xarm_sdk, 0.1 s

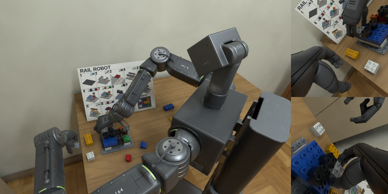R 473 135 68, 28 -19 -94, 57 82 1, 32, tips 12 16 104, 19 60 105, 5 61 105, -8 34 47, -18 34 43. L 483 303 113, -1 0 -100, -64 77 0, 41, tips 13 -13 104, 20 -66 105, 6 -67 106, -9 -34 55, -18 -32 50. Base. Camera -18 502 789, 43 -63 -64, -80 -59 4
right.set_servo_cartesian([473.3, 134.7, 68.3, 179.5, 19.7, 144.8])
right.set_gripper_position(340)
right.move_thumb(11.6, 15.8, 104.4)
right.move_index(18.9, 60.4, 105.5)
right.move_middle(5.1, 60.8, 104.7)
right.move_ring(-8.1, 34.4, 47.5)
right.move_little(-18.2, 34.4, 43.4)
left.set_servo_cartesian([483.5, 303.2, 112.6, 179.9, -0.4, -140.3])
left.set_gripper_position(434)
left.move_thumb(12.5, -12.7, 104.5)
left.move_index(19.9, -66.3, 105.2)
left.move_middle(5.7, -66.5, 105.5)
left.move_ring(-8.6, -34.0, 55.4)
left.move_little(-17.6, -32.4, 50.2)
base.move(0.0, 0.0, 0.0)

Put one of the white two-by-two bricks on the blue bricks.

right.set_servo_cartesian([472.5, 134.8, 83.9, 179.5, 19.7, 144.8])
right.set_gripper_position(453)
right.move_thumb(11.6, 11.4, 104.4)
right.move_index(19.3, 66.1, 105.4)
right.move_middle(5.1, 66.5, 104.7)
right.move_ring(-8.1, 34.4, 50.5)
right.move_little(-18.2, 33.9, 46.0)
left.set_servo_cartesian([483.3, 303.3, 112.6, 179.9, -0.3, -140.3])
left.set_gripper_position(430)
left.move_thumb(12.4, -12.7, 104.4)
left.move_index(20.1, -66.8, 105.2)
left.move_middle(5.7, -66.7, 105.6)
left.move_ring(-8.7, -34.0, 54.6)
left.move_little(-17.2, -32.5, 50.3)
base.move(0.1, 0.0, 0.0)
